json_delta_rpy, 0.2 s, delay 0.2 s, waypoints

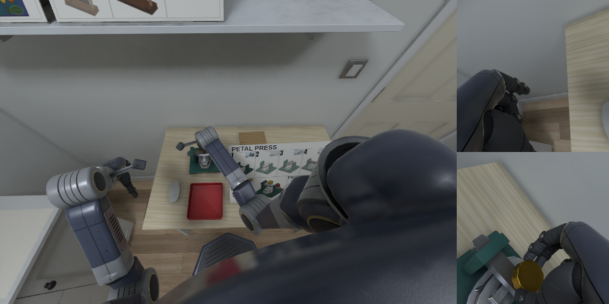R 560 -128 128, -1 -1 -100, 99 -11 -1, 33, tips 16 23 124, 24 70 125, 6 71 125, -10 40 61, -21 39 55. L 442 156 281, 0 0 -100, -100 0 0, 72, tips 15 12 123, 16 -106 124, 6 -43 74, -10 -40 66, -21 -39 60. Base. Head -27 57. Camera 95 -32 788, 49 -25 -84, -46 -89 0

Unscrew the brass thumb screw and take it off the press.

{"right": {"position": {"x": 0.8, "y": -1.1, "z": 0.2}, "rotation": {"roll": 0.5, "pitch": -0.3, "yaw": 50.5}, "grip": 0.20, "thumb": {"thumb_x": 0.9, "thumb_y": 30.0, "thumb_z": -10.0}, "index": {"index_x": -2.2, "index_y": -16.1, "index_z": -4.6}, "middle": {"middle_x": -0.4, "middle_y": -16.2, "middle_z": -5.8}, "ring": {"ring_x": 0.0, "ring_y": 0.5, "ring_z": -3.4}, "little": {"little_x": -0.2, "little_y": 0.2, "little_z": -1.4}}, "left": {"position": {"x": 0.3, "y": 0.3, "z": -0.1}, "rotation": {"roll": 0.1, "pitch": -0.1, "yaw": 0.0}, "grip": 0.74, "thumb": {"thumb_x": -0.1, "thumb_y": -0.3, "thumb_z": 0.1}, "index": {"index_x": 0.2, "index_y": -0.2, "index_z": 0.4}, "middle": {"middle_x": 0.0, "middle_y": 0.0, "middle_z": -0.1}, "ring": {"ring_x": -0.1, "ring_y": -0.1, "ring_z": -0.1}, "little": {"little_x": 0.5, "little_y": 0.1, "little_z": 0.9}}, "base": {"forward": 0.2, "left": -0.1, "turn_left": 0.0}, "head": {"pan": 0.3, "tilt": -0.4}}
